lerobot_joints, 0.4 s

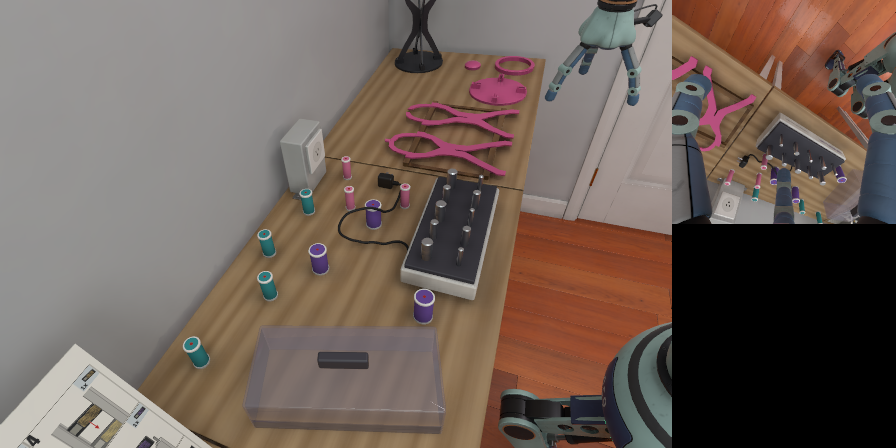R joints 79 18 86 12 75 -172, 111 -486 277, 0 0 -100, 0 100 0, 142, tips 0 -82 147, 71 41 147, -71 41 147. Torso joints 155. Base. Camera 331 419 716, 26 -68 -69, -96 -28 -9
{"j1.pos": 79.5, "j2.pos": 17.8, "j3.pos": 85.9, "j4.pos": 11.6, "j5.pos": 74.5, "j6.pos": -172.4, "grip.pos": 100, "thumb_x.pos": 0.0, "thumb_y.pos": -81.8, "thumb_z.pos": 146.7, "index_x.pos": 70.7, "index_y.pos": 40.7, "index_z.pos": 146.7, "middle_x.pos": -70.7, "middle_y.pos": 40.7, "middle_z.pos": 146.7, "t1.pos": 155.0, "forward.pos": 0.0, "left.pos": 0.0, "turn_left.pos": 0.0}

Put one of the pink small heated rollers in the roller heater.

{"j1.pos": 79.7, "j2.pos": 17.8, "j3.pos": 85.9, "j4.pos": 11.7, "j5.pos": 74.5, "j6.pos": -172.6, "grip.pos": 100, "thumb_x.pos": 0.0, "thumb_y.pos": -81.8, "thumb_z.pos": 146.7, "index_x.pos": 70.7, "index_y.pos": 40.7, "index_z.pos": 146.8, "middle_x.pos": -70.7, "middle_y.pos": 40.7, "middle_z.pos": 146.8, "t1.pos": 155.0, "forward.pos": 82.5, "left.pos": -16.7, "turn_left.pos": -5.2}
